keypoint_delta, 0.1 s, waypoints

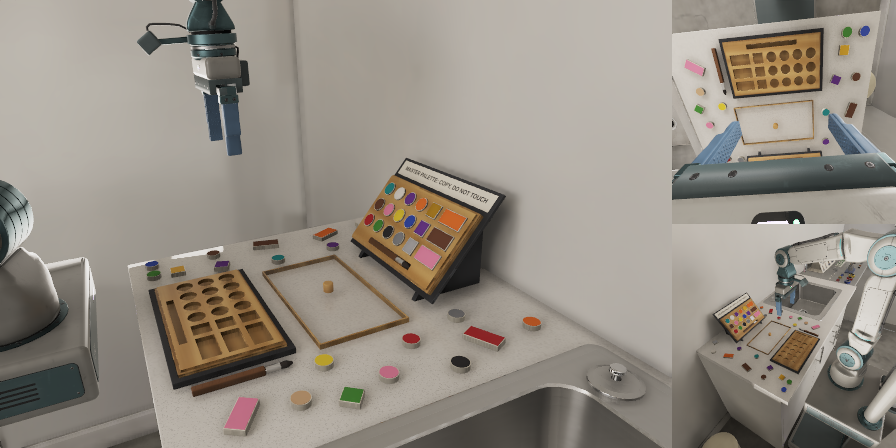R -177 156 771, 0 100 0, -42 0 91, 110. Base. Camera 447, -1 36 93, 100 4 0

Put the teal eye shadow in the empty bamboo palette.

R500545500 B500500500
